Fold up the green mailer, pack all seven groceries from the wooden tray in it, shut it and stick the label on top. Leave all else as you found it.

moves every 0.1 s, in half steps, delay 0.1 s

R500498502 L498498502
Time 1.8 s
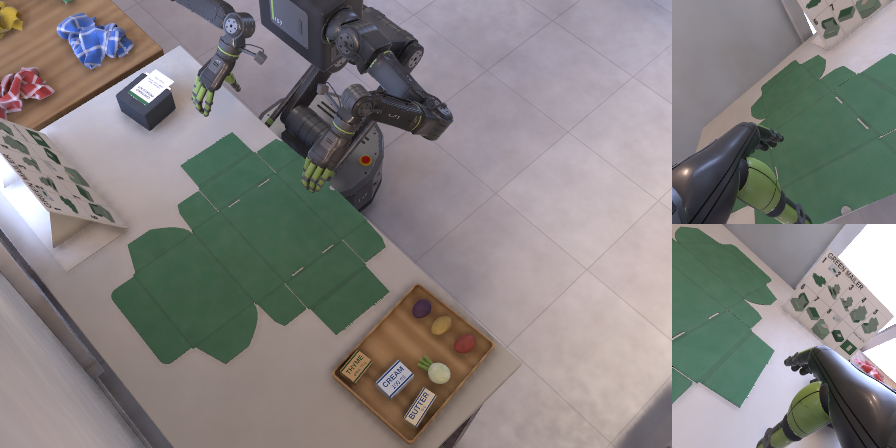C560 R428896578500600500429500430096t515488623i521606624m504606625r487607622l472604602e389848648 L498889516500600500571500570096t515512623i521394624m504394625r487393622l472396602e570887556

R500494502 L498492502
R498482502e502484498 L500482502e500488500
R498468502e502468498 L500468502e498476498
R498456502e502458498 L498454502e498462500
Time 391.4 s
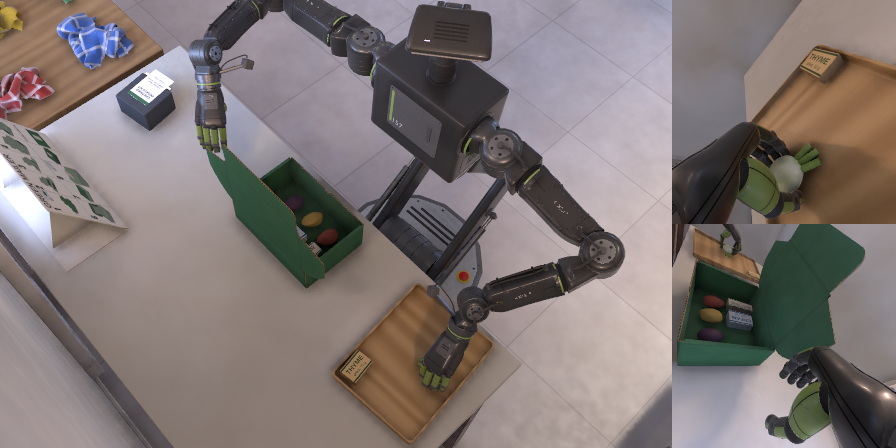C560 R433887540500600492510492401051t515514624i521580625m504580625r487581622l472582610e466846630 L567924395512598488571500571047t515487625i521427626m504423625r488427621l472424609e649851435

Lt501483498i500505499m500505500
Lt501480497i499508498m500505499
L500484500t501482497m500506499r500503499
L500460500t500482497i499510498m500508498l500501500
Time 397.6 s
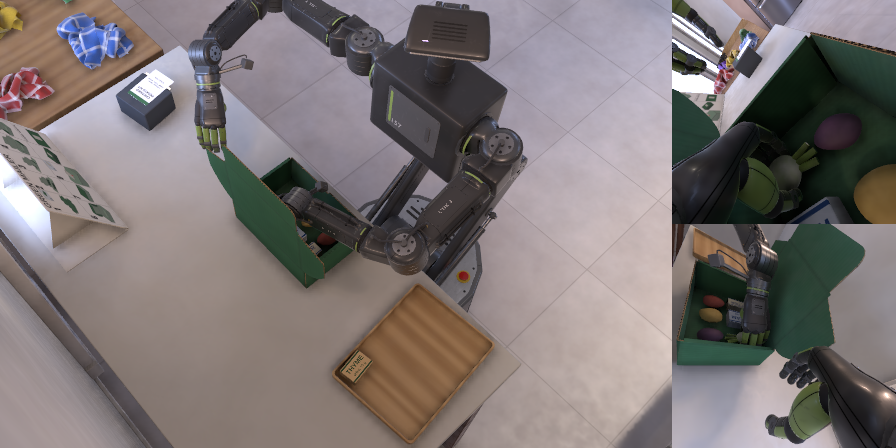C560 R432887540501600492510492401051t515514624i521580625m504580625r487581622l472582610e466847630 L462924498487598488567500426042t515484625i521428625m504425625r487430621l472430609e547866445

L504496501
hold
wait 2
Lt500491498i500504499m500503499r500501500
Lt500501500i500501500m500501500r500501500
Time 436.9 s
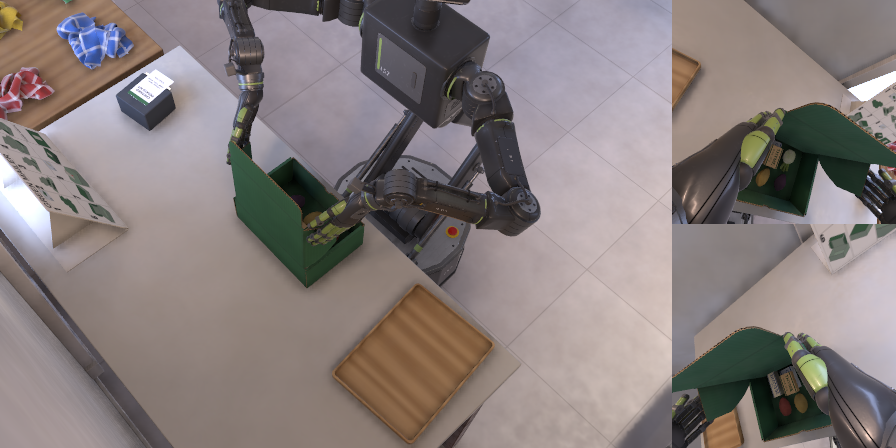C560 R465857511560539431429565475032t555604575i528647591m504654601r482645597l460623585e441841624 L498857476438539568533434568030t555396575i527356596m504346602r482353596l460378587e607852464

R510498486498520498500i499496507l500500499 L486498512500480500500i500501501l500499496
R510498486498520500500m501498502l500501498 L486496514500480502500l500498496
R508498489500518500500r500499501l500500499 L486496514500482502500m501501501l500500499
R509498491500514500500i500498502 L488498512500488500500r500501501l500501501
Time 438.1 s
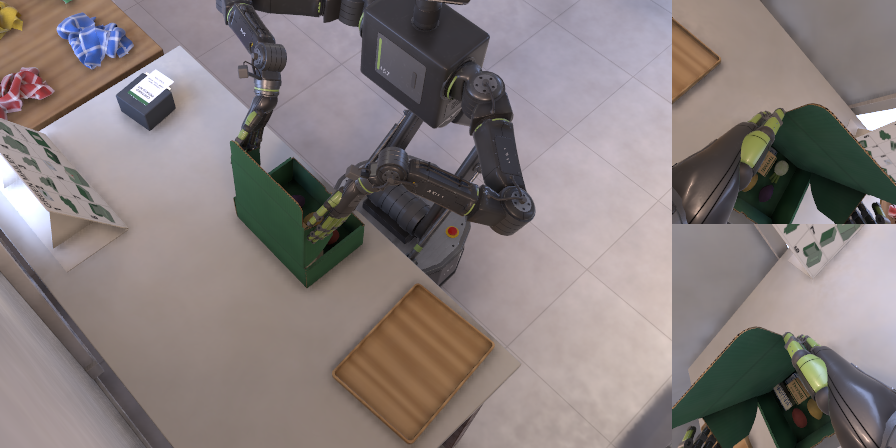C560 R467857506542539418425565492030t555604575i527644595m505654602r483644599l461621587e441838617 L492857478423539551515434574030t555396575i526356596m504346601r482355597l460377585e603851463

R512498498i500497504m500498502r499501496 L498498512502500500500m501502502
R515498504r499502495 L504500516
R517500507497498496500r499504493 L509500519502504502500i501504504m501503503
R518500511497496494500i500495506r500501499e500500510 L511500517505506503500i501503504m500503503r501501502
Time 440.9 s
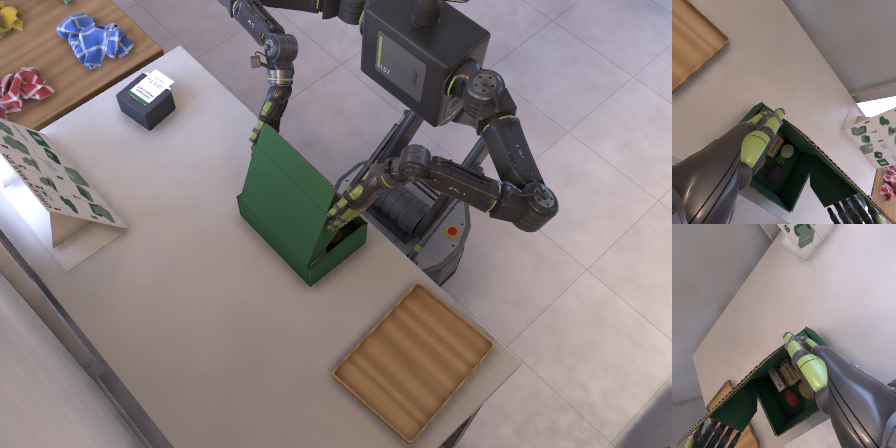C560 R477860517548533419431571487028t555604575i527642598m505651605r483643600l461622587e441840627 L505860486424533556519429568030t555396575i528356596m505347602r483355598l460377585e617852466

R517512518495492493500i499496505m499502496 L515512518509508505500
R517512518495492493500i498496504m499502496r499505494 L517512518507508503500
R517514518495492493500m499502495 L517514518507508503500i498506505
R517516516i498496504m500503494 L515516518507508503500m499501501
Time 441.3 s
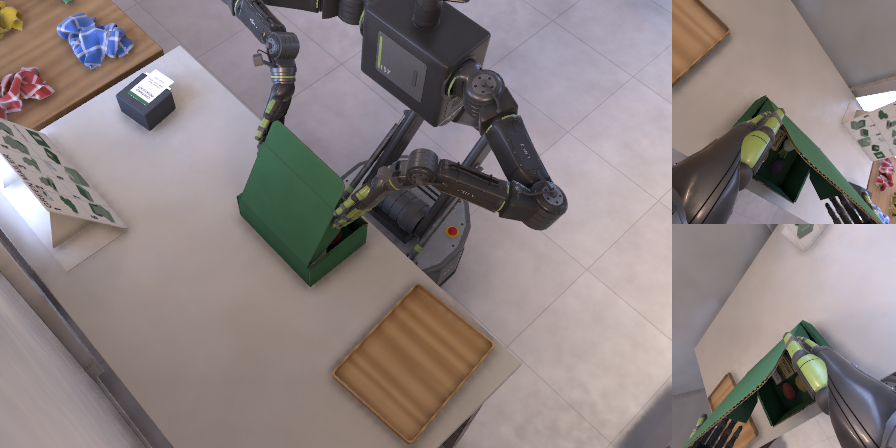C560 R480862521552529419433573483028t555604575i527642598m504652604r483640604l461622586e441843631 L509863489425530559523427565029t555396575i528357597m505347603r483355598l460377585e623853468

R517516516497494494500m500505492 L515516518507508503500i498506505
R516518514497494494500i499497504m500501498r500499500 L515516518i497507507
R516518514m500499502 L513514518505506503500
R514514510r500503496 L508510515m500501501
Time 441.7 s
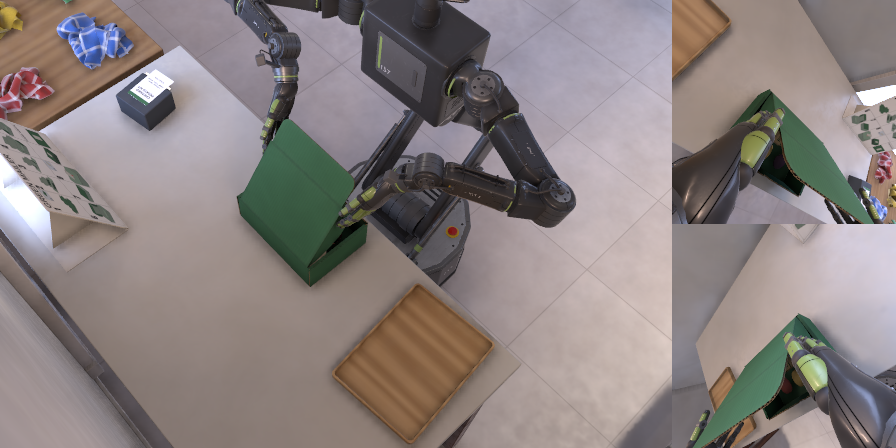C560 R482866524554527420435574481031t555604575i526643598m504656597r483642601l461622586e441845635 L512866491426527562525426563029t555396575i527357597m504347602r483355598l460377585e628853470

R509508505i499497503m500498504 L506506513
R505502503497496496500i499498502m500499502r499505493 Li499507507
Ri499497503
Ri500497503r500503496 Lm500500501
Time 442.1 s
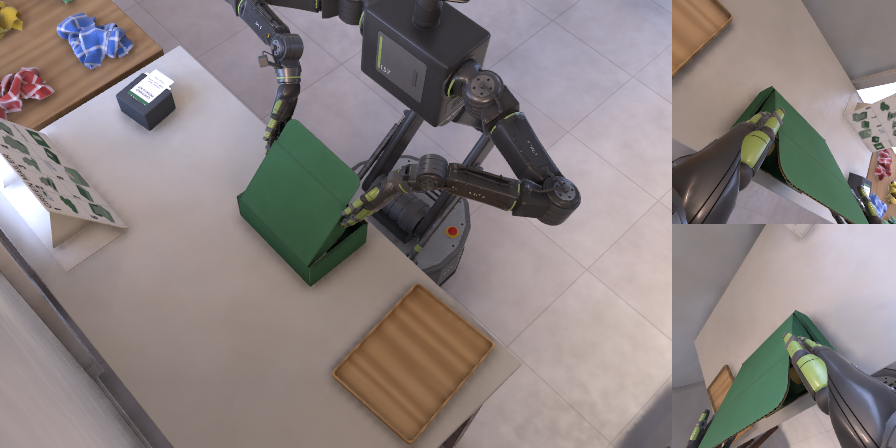C560 R484868526555526420436574480030t555604575i526644597m504654602r483642601l460622586e442846636 L514868492426526562526426562029t555396575i526358597m504347602r483355598l460377585e630853471

Rr500499500 Li500507507
R504502501i500496504 L499502508m501500500
R511506504r500503496 L504506512i500507508m501502502
R516510510 L511510517m500503503
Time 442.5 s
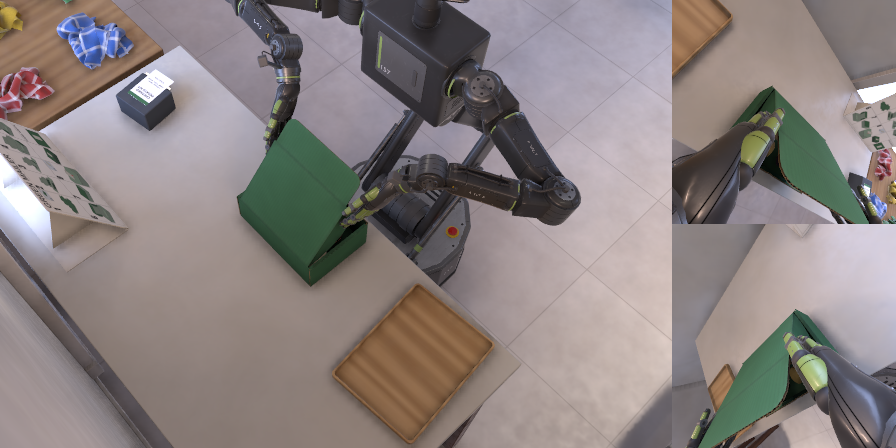C560 R484868526555526420436574480030t555604575i527643597m504654602r483641602l460623586e442847637 L514868492426526562526426562029t555396575i526358597m504347603r483355598l460377585e630853471

R520512511500498498500r499505493 L513512518i499506507m500499498
R518512511r499504495 L513512516i499504504m500497496
R508506511r500503496 L511506506i499503504m500496494
R496502513i498495505r500499500l499501498 L512502496m500496494
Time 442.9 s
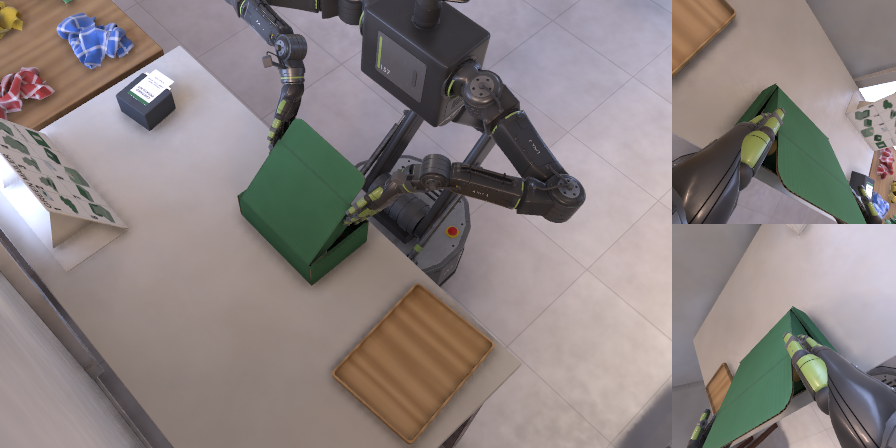C560 R487870528555526420436574480030t555604575i528644596m504654601r482643600l460623586e442848637 L517870494426526563526426562027t555396575i527359600m505350606r483355598l460377585e634852473

R489500518i498495505 L516500487m500497495
R485494519i498496504r500502498 L518500483504502499500i499502502m500497495
R481474507i500501500l500502498 L514500486508500501500i500499498m500499498
R475452494i501503497 L510502488513496504500i500496496m500500499
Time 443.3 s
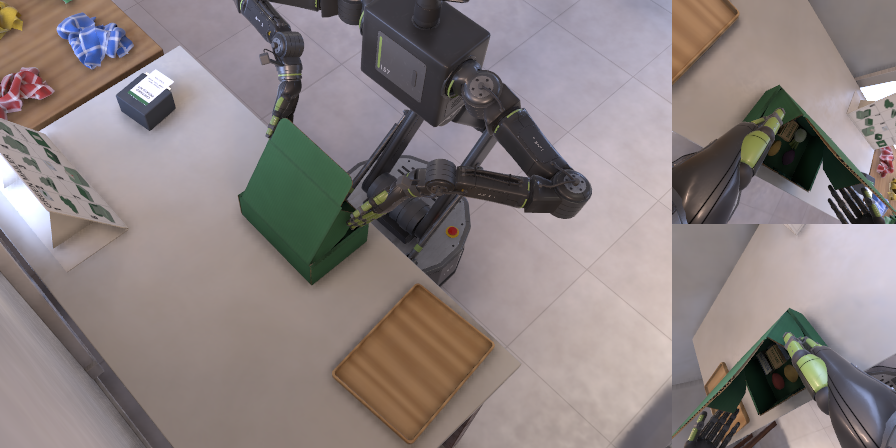C560 R484870531556525421437575479027t555604575i526639601m504653602r483640603l460622587e443848642 L520871492427525564527425561026t555396575i526362603m505348604r483355598l460377585e637851475

R467434485i501504496r500503496 L510506486519494503500
R464424479500498502500r500503496l500502498e498464484 L514506484523492503500i501495495m500499499
R470428474504492510500 L514504484523492505500i501497496m500499499
R477442471507486517500r500502498 L516504485523492505500i501496495m500496495
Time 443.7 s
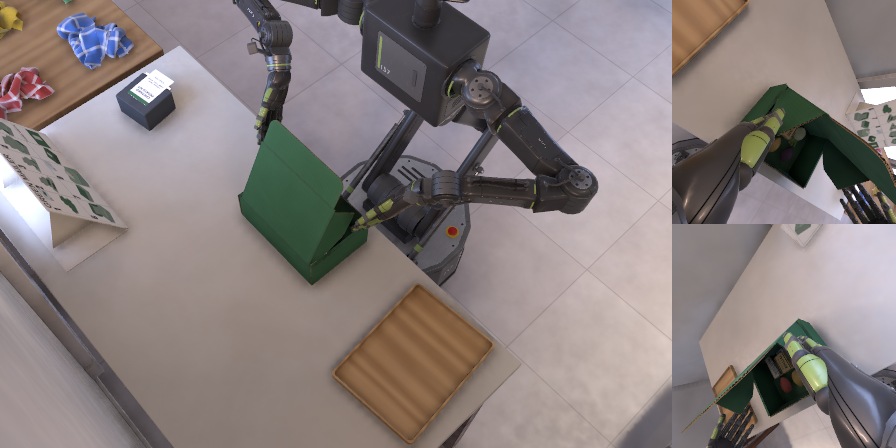C560 R478858528556526421437574479029t555604575i526643597m504653602r483644599l460624584e443842641 L522872488424515563527418551026t555396575i526359600m505351607r483355598l460377585e641850477

R489464469507480521500r499502498 L514502484523492505500i500498497
R495482470508478523500r499502497l500499501 L514504486523492505500i500500499
R498490472508478525500 L510502488521492505500i500501501
R498490474508480525500 L507504493521494503500
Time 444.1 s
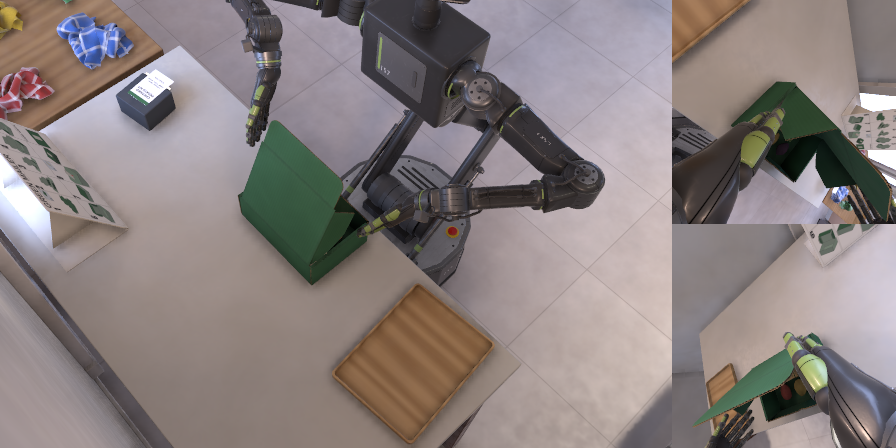C560 R475850521561538431430566474029t555604575i526643597m504653602r482646597l460624584e441837631 L525872485420501560527412538028t555396575i527356596m505350606r483355598l460377585e645849480

R500488474508480525500l500499501 L504504497523494503500
R500488472508478525500r500502498 L504506497523492505500
R498490472510478525500 L504504497523492505500
R498490474510480525500r500502497 L504504499523492503500
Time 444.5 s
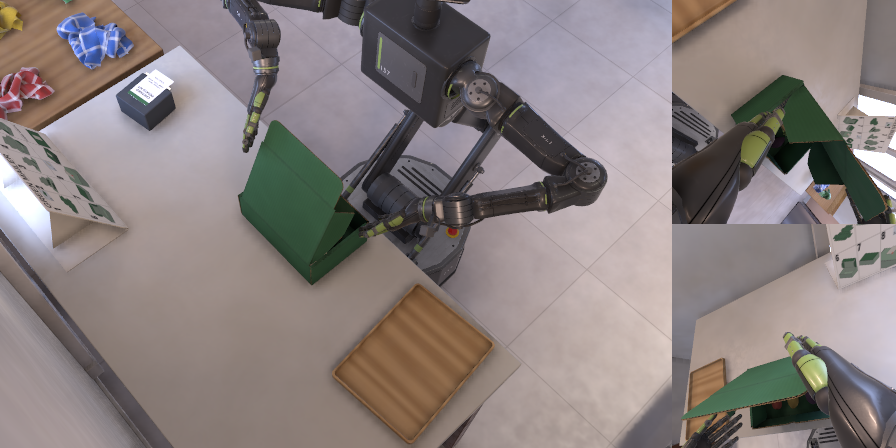C560 R475848515563554444423554465029t555604575i526643597m504653602r482645598l460623585e442833621 L526873483417489555528407524028t555396575i527357597m505350606r483355598l460377585e647848481

R498488474508480525500 L504504499523492503500
R498490474508478525500r500499500 L502502500521492505500
R500490474510478525500r500499502 L500502500515494504500
R502488473510478525500 L500500502508498501500
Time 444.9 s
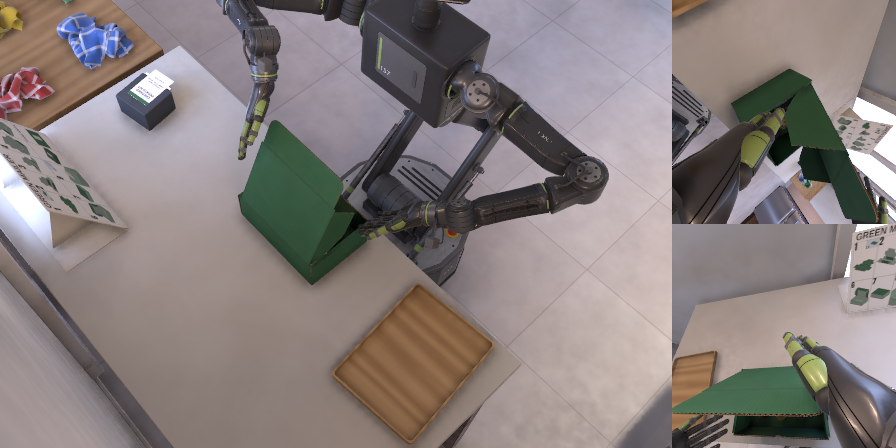C560 R474847510559569459421542456029t555604575i526643597m504653602r482646596l460623585e443828610 L526874482414478547530405510028t555396575i527357597m505350606r483355598l460377585e648848482

R502488475508478527500 L502498502504500501500
R500488476508480527500r500499500
R502488475508480525500r500501498 L501498504
R502488473508478525500r500500499e522472460
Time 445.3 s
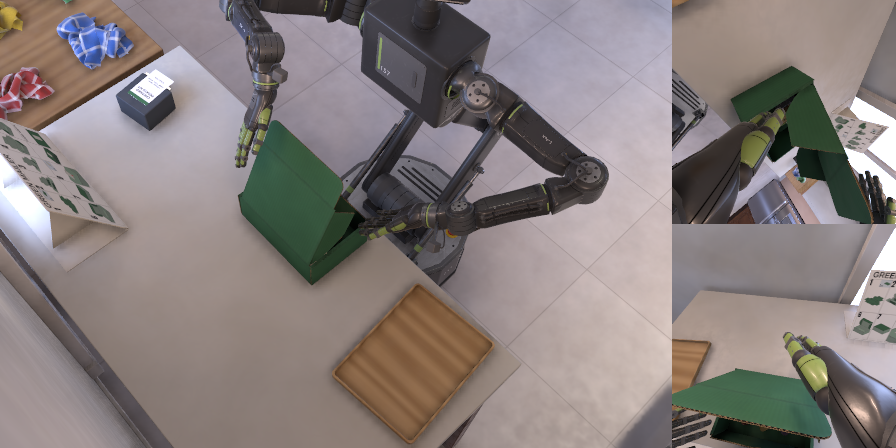C560 R474846504550582474422530445029t555604575i526643597m504653602r482645598l460623585e447823600 L526874481414475545531405506028t555396575i527357597m505350606r483355598l460377585e648848482

R502490473508478525500
R502490473508478525500r500499501
R502492473510478525500
R504490473508480525500
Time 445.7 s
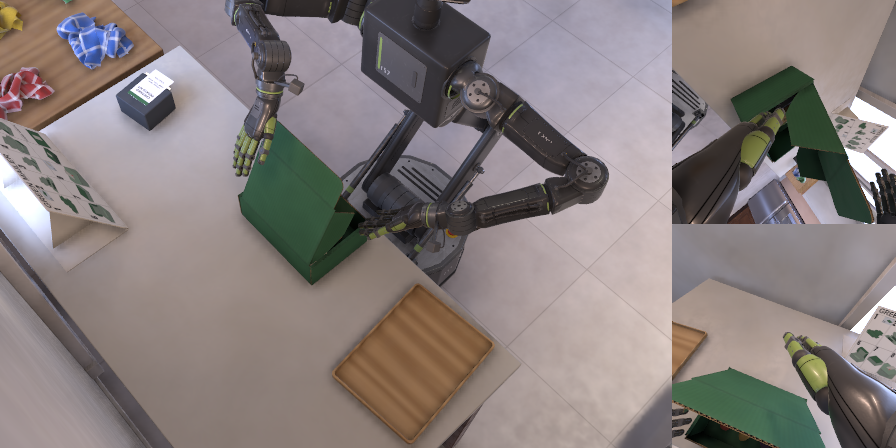C560 R474844498537592487427520434029t555604575i526643597m504653602r482645597l460623585e452818591 L526874481414475545531405506028t555396575i527357597m505350606r483355598l460377585e648848482

R504490473508480525500
R502492475508478525500
R502492475508478525500
R508496470508480523500
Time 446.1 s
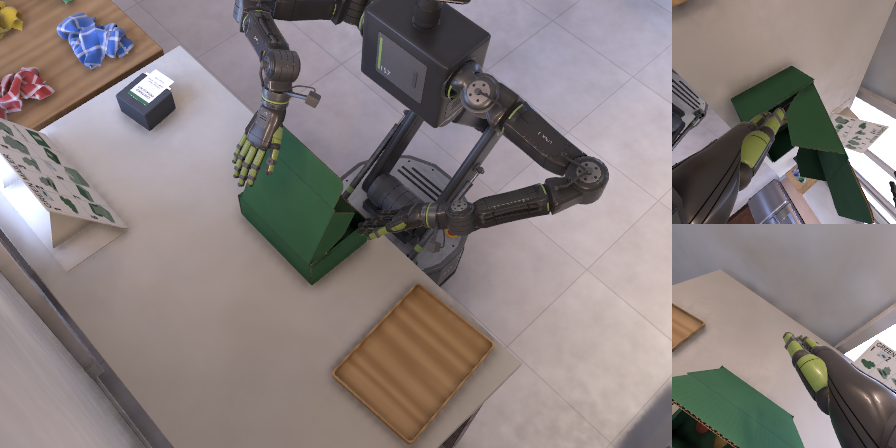C560 R474843492520598498436512424029t555604575i526643597m504653602r482645597l460623585e458815583 L526874481414475545531405506028t555396575i527357597m505350606r483355598l460377585e648848482

R524506460507482521500
R535516454504486516500
R533520463501494508500
R523516478
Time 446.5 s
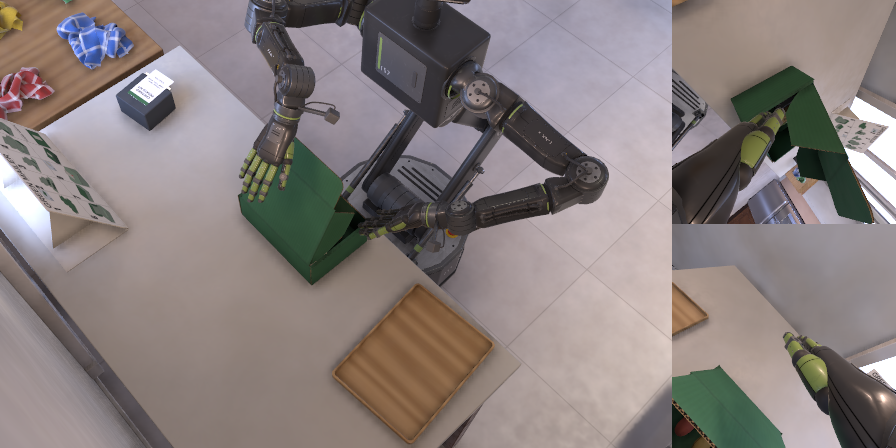C560 R478844483505600506446508416029t555604575i526643597m504653602r482645597l460623585e466814573 L526874481414475545531405506028t555396575i527357597m505350606r483355598l460377585e648848482

R511508492
hold
R499498504500500500500
hold
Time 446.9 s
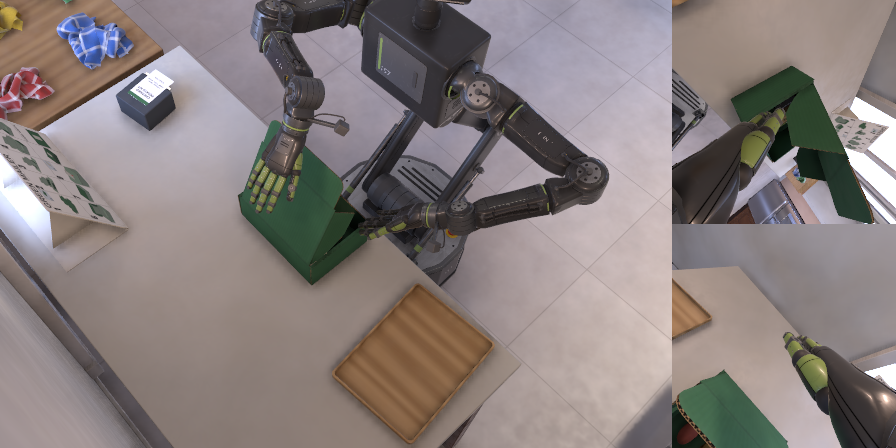C560 R481847480504600506446507416029t555604575i526643597m504653602r482645597l460623585e468815570 L526874482414475545531405506028t555396575i527357597m505350606r483355598l460377585e648848482

hold
Rt501500500i500499501
Rt515488507i499494507m500496504r500499501
Rt523462524i497484515m500486512r502493508l501498502
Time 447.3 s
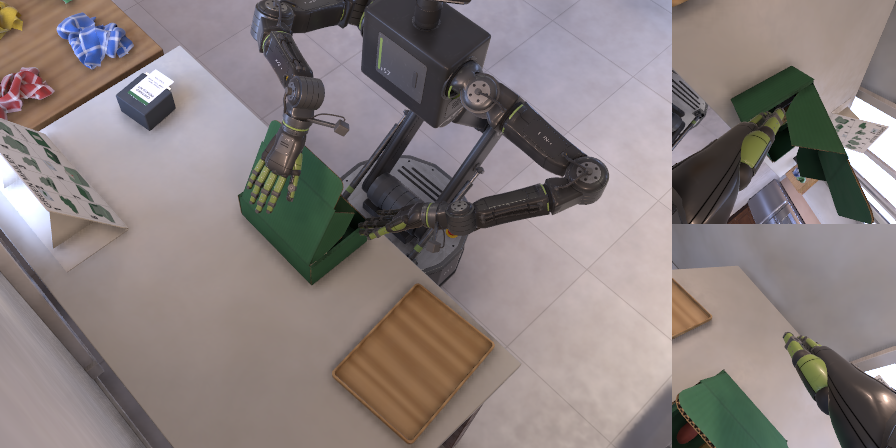C560 R481847480504600506446507416029t556603575i526643597m504653602r482645597l460623585e468815569 L526874481414475545531405506028t555396575i527357597m505350606r483355598l460377585e648848482

Rt509432541i496475520m500471519r503484514l504494507
Rt471411544i496474518m500466518r504474520l508488512
Rt441417527i497477513m500468511r503477514l510485514
Rt448447510m500480505r502483509l507491508
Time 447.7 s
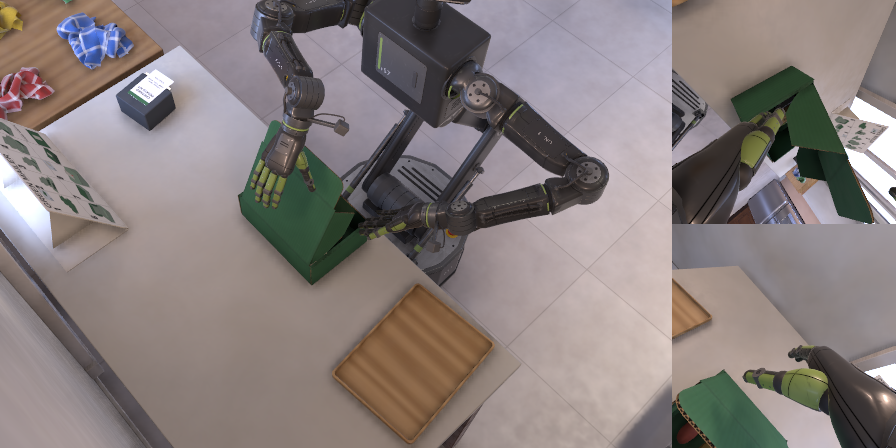C560 R481847480504600506446507416076t559527621i522616619m504621623r486625614l466615594e468815570 L526874481414475545531405506028t555396575i527357597m505350606r483355598l460377585e648848482

Rt469473498r501486505l503496504
Rr501491503l502496503
Rt496496499
R501498504 L499496504
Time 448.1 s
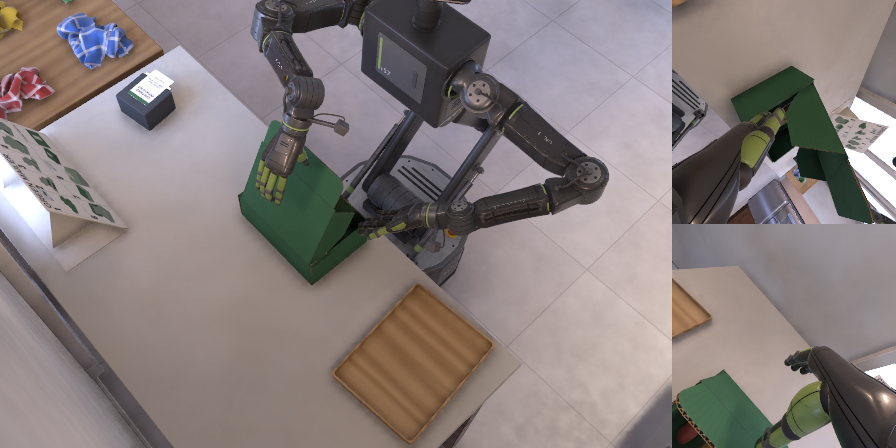C560 R481847480504600506446507416096t516488623i521606624m504607626r487608621l471606601e468815570 L526874481414475545531405506028t555396575i527357597m505350606r483355598l460377585e648848482

R503500508 L494492511498500498500
R508504513e497494507 L487490518496502499500
R511508517 L480488525496504499500
R513510518 L476488528496504499500
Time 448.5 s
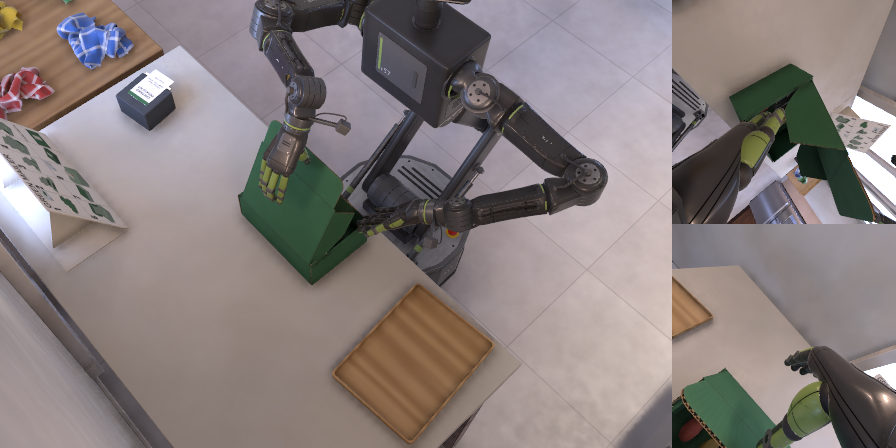C560 R482848481504600506446507416096t515488623i521606624m504607626r487607621l472604602e468814570 L525873484415477546530405507028t555396575i527357597m505350606r483355598l460377585e647848482

R515510518 L474492528496504501500
R517510516 L478496526
R517510516 L485496521
R517510518 L492496513
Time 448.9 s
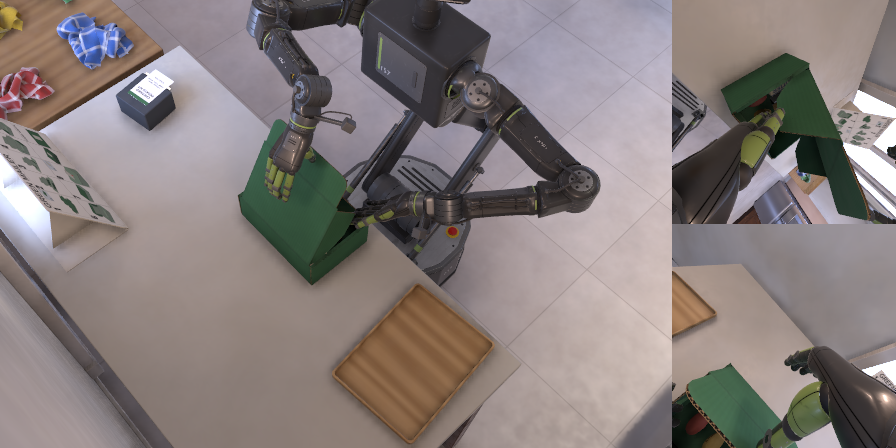C560 R485851484504600506446507416096t515488623i521606624m504607626r487607621l472604602e466814572 L520872489416477549530405508028t555396575i527357597m505350606r483355598l460377585e643851479

R517510518 L495498509
R515508516 L499498506
R515508516
R515510516t501498499
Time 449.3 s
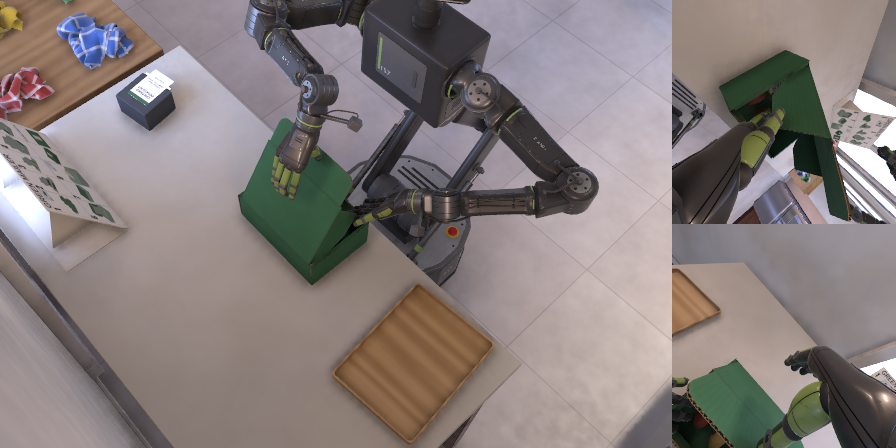C560 R488853487504600506446507416096t515489623i521606624m504607626r487607621l472604602e465815573 L519872490416477549530405508028t555396575i527357597m505350606r483355598l460377585e642852478

R515512516498500500500
R515512516496500503500
R517514518494500503500
R517514518492500503500
